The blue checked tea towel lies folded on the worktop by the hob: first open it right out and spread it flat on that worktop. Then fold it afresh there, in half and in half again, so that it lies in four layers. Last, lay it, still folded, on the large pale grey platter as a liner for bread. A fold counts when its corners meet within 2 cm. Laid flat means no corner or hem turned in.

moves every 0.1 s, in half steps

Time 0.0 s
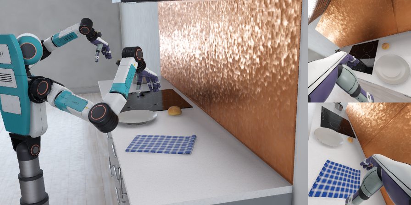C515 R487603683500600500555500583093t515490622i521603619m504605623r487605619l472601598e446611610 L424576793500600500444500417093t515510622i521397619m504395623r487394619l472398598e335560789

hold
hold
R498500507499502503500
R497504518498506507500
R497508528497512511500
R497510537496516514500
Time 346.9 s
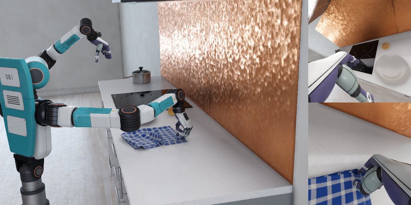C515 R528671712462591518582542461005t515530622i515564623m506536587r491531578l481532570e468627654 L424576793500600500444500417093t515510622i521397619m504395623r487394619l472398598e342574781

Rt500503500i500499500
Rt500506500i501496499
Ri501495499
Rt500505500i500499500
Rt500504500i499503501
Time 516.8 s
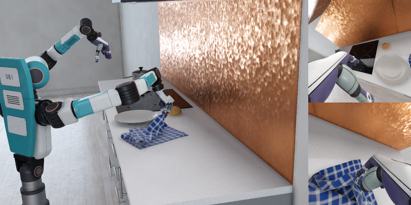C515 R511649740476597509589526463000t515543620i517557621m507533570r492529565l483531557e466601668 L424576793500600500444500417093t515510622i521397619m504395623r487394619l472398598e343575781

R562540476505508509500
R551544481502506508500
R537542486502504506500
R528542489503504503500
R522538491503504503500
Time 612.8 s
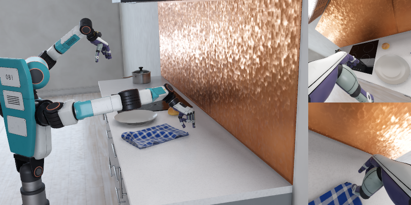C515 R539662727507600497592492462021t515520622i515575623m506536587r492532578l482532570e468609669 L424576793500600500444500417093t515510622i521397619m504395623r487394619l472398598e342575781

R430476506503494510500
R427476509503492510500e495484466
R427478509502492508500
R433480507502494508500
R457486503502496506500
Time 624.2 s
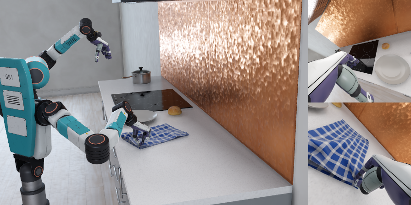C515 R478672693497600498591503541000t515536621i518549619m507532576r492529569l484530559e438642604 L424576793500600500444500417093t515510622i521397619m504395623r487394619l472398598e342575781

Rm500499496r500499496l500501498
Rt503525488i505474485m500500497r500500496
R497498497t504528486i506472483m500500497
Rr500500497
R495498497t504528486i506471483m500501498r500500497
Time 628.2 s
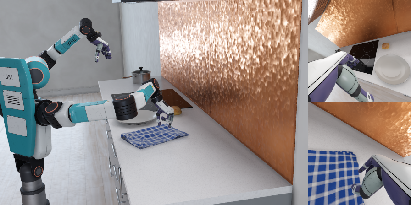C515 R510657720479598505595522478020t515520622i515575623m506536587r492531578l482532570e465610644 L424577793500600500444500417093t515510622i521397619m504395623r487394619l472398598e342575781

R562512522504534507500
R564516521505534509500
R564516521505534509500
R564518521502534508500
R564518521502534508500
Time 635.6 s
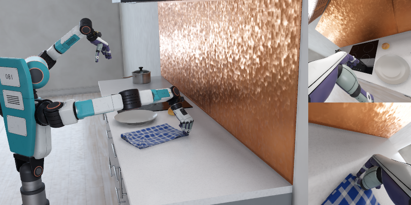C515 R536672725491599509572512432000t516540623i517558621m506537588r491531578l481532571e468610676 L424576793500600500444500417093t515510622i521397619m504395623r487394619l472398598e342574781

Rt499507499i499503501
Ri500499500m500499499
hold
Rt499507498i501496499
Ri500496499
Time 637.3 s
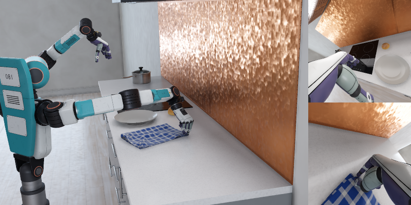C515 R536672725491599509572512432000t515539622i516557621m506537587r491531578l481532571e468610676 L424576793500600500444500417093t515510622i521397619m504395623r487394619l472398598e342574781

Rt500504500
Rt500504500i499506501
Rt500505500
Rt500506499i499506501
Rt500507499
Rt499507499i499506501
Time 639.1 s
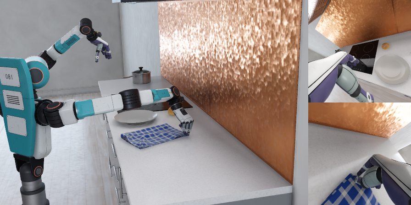C515 R536672725491599509572512432000t517543623i516563622m506538588r491532578l481532571e468610676 L424576793500600500444500417093t515510622i521397619m504395623r487394619l472398598e342574781

Ri500496499
Rt498502499i500495499
hold
Ri500499500
Rt498497499i500499500
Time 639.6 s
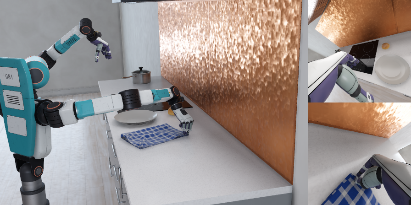C515 R536672725491599509572512432000t517542623i516558621m506537588r491532578l481532571e468610676 L424576793500600500444500417093t515510622i521397619m504395623r487394619l472398598e342574781

R501500497497500497500t499493498i500502500
R505500496494500494500t499491499i499506501
R505498496494500494500t499491499i499507501
R505498496494500494500
R505498496494500494500
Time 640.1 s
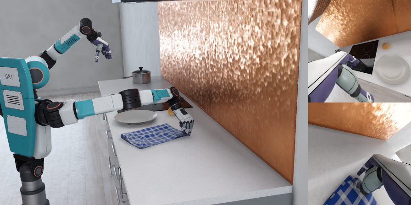C515 R537672724496600504572506431004t515531622i515564622m506536587r491532578l481532571e468611676 L424576793500600500444500417093t515510622i521397619m504395623r487394619l472398598e342574781

R505498496494500494500
R503490497496500495500
R501480497t500497500i500503500
R498474501t500493501i500507501
R493474504501498502500t500490501i500510501
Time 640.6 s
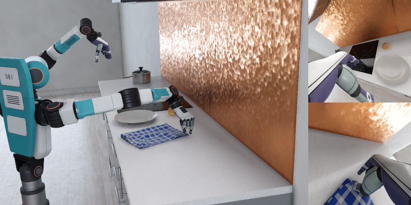C515 R538668723499600501572502431009t515528622i515568623m506536587r491532578l481532571e468609677 L424576793500600500444500417093t515510622i521397619m504395623r487394619l472398598e342574781

R482474514504492505500t500490500i499510500
R469474523508486510500
R462476527510484511500i500503500e499482485
R463476529510484511500
R476484518
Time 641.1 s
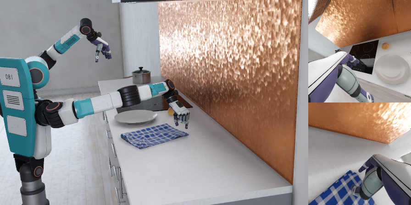C515 R531663729492599507579511439024t515518622i515577623m506536587r491532578l481532571e467606673 L424576793500600500444500417093t515510622i521397619m504395623r487394619l472398598e342575781

R492492507503496503500
R498498501
R499498498500500500500
hold
hold
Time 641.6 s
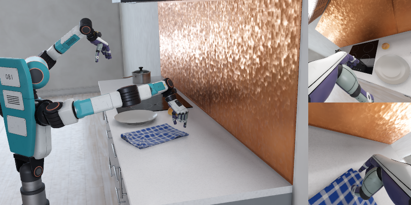C515 R529661731489599508580514442024t515518622i515577623m506536587r491532578l481532571e467605673 L424576793500600500444500417093t515510622i521397619m504395623r487394619l472398598e342574781

hold
R500500500
hold
hold
hold
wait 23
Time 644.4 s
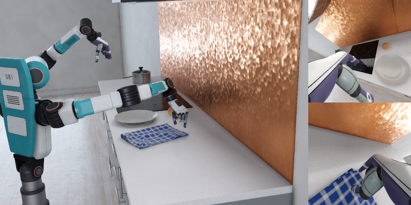C515 R529661731489599508580514442024t515518622i515577623m506536587r491532578l481532571e467605673 L424576793500600500444500417093t515510622i521397619m504395623r487394619l472398598e342574781

R510504491508504510500
R520508483516508522500
R524510477521510525500
R523510480520510523500
R519514481518508522500
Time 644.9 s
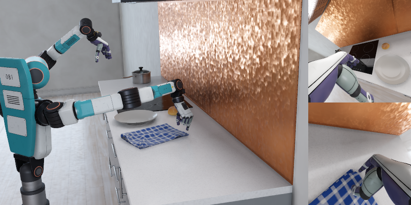C515 R533663727474594523572535440024t515518622i515577623m506536587r491532578l481532571e468609674 L424576793500600500444500417093t515510622i521397619m504395623r487394619l472398598e342575781

R517516486514508518500
R510522491508506510500
R503526497
R496518501500500500500
R490508508
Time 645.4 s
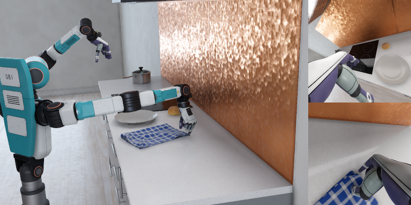C515 R535669726466589530566545440024t515518622i515577623m506536587r491532578l481532571e468613676 L424576793500600500444500417093t515510622i521397619m504395623r487394619l472398598e342575781

R485502511
R483500512
R485498513
R487498513
R490498508
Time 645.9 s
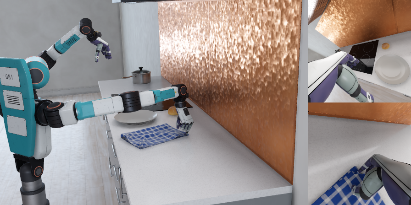C515 R531669729466589530566545440024t515518622i515577623m506536587r491532578l481532571e468612675 L424576793500600500444500417093t515510622i521397619m504395623r487394619l472398598e342574781

hold
hold
hold
hold
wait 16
R500500500497500497500t500502500i500505499
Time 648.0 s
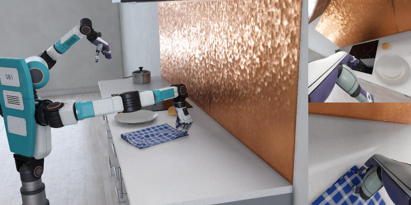C515 R531669729466589530566545440024t515518622i515577623m506536587r491532578l481532571e468612675 L424576793500600500444500417093t515510622i521397619m504395623r487394619l472398598e342574781

R500500500496500495500t500504500i500501499e500492500
R500502500496500493500t500505500i500496500e499490498
R501502497494500494500t500504500i500492500
R501502497494500494500t500503500i500495500
R501502497493500492500t500503500i500495500
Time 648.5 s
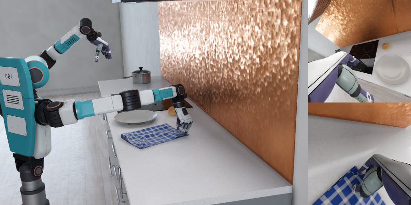C515 R532670729471592525569538438016t515523622i515573623m506536587r491532578l481532571e468611675 L424576793500600500444500417093t515510622i521397619m504395623r487394619l472398598e342574781

R503502497493500492500t500503500i500494499
R503500497494500494500t500503500i500493499
R501500497494500494500t500504500
R501502496494500494500t500504500i499500500
R503500495496500493500t500504500
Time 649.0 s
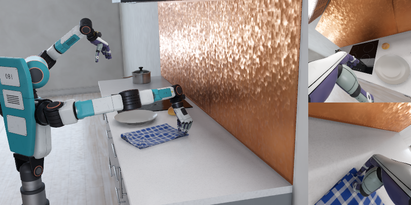C515 R533671728478596519571529436008t515528622i515566622m506536587r491532578l481532571e468611675 L424576793500600500444500417093t515510622i521397619m504395623r487394619l472398598e342574781

R503500497496500493500t500504500i500501500
R501500497494500494500t500504500i500499500
R501500497494500494500t500504500
R503500497t500504500
R505500496t500504500
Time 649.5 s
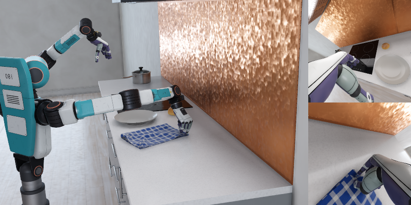C515 R534671727483597515572523435002t515534622i515566623m506536587r491532578l481532571e468610675 L424576793500600500444500417093t515510622i521397619m504395623r487394619l472398598e342574781

R503500497t500504500i500499500
R501500497
Rt499504500i500499500
Ri500498500
Rt499504500
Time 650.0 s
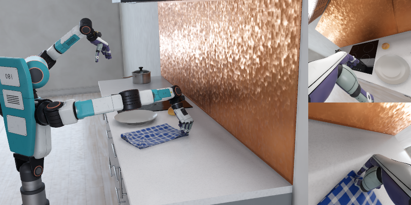C515 R534672727483597515572523435000t515539622i515564622m506536587r491532578l481532571e468611675 L424576793500600500444500417093t515510622i521397619m504395623r487394619l472398598e342574781

Rt500504500i500498500
Rt500505499i501496499
Rt500506499i501495499
Ri500499500
Ri499504501
Rt499495499i499502500
Rt499492499
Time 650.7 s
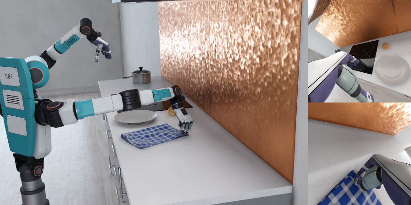C515 R534672727483597515572523435000t515540623i516563622m506537588r491532578l481532571e468611675 L424576793500600500444500417093t515510622i521397619m504395623r487394619l472398598e342574781

hold
hold
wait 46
Rt500503500i499507501
Rt500506500i499504501
hold
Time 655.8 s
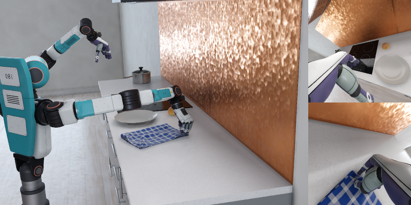C515 R534672727483597515572523435001t515536622i515566623m506536587r491532578l481532571e468611675 L424576793500600500444500417093t515510622i521397619m504395623r487394619l472398598e342574781

Rt500505500i500498500
Rt500505500i500496500
Ri501495500
Rt500505499i501495499
Rt500506499i501495499
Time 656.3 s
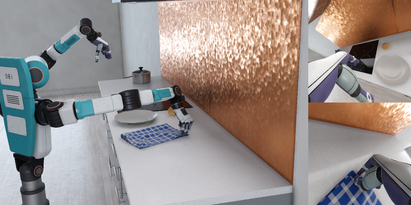C515 R534672727483597515572523435000t515540623i516561622m506537588r491532578l481532571e468611675 L424576793500600500444500417093t515510622i521397619m504395623r487394619l472398598e342574781

hold
Rt500506499i499504501
Rt500507499i499504501
Ri499500500
Ri500496499
Rt499507498i501496499
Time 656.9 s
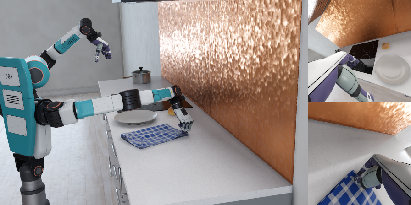C515 R534672727483597515572523435000t516542624i516560622m506538588r491532578l481532571e468611675 L424576793500600500444500417093t515510622i521397619m504395623r487394619l472398598e342574781

Ri501497499
Ri500503500
Ri499506501
Ri499507501
Ri499505501
Rt498503499
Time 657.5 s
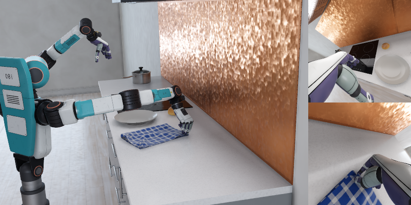C515 R534672727483597515572523435000t516542624i516565622m506538588r491532578l481532571e468611675 L424576793500600500444500417093t515510622i521397619m504395623r487394619l472398598e342574781

Rt499508496m500498498l501500500
Rt500516492i501492498m500498496r500499496l501500497
Rt501523489i502483496l502499496
Rt501519490i503484496m501498496r500499496
Rm501498496r500499496l502500496
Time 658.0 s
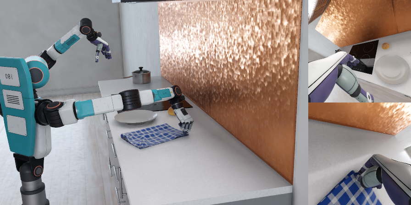C515 R534672727483597515572523435000t518550620i517561622m506538586r492530574l483531566e468611675 L424576793500600500444500417093t515510622i521397619m504395623r487394619l472398598e342574781

Ri502487496r500499496l502500496
Rm500498496r500499496l501499496
Rm500498496r500499496l501499496
Rr500499496l500499496
Rm501498496r500499496
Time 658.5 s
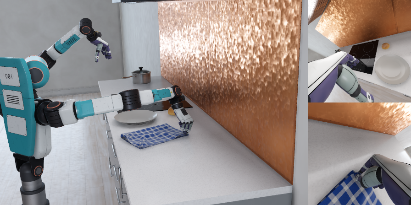C515 R534672727483597515572523435000t518550620i516561622m506538585r492529569l483530559e468611675 L424576793500600500444500417093t515510622i521397619m504395623r487394619l472398598e342574781

Rr500499496l500500498
Rr500500496l501501498
Rm500498496
Rr500500497
Rr500500497
hold
Rm501498496
Rl500500501
hold
R503498501
R506496504
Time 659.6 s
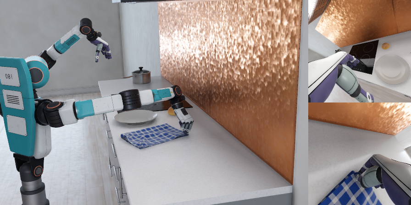C515 R535671727483597515572523435000t518550620i516561622m506537585r492528564l483531556e468611675 L424576793500600500444500417093t515510622i521397619m504395623r487394619l472398598e342574781

R509496508
R511496507
hold
hold
hold
hold
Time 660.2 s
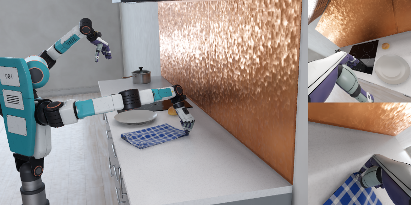C515 R536671728483597515572523435000t518550620i516561622m506537585r492528564l483531556e468611679 L424576793500600500444500417093t515510622i521397619m504395623r487394619l472398598e342574781

R503498501t500519489i503483494m500498496
R505498503497500499500t500520489i503481494
R504500501494500494500t500517491i502485496
R505500496490500489500t500515492i502486496m501499497
R506498494489500487500t499508495i502490497m501499498r500501502l500500502
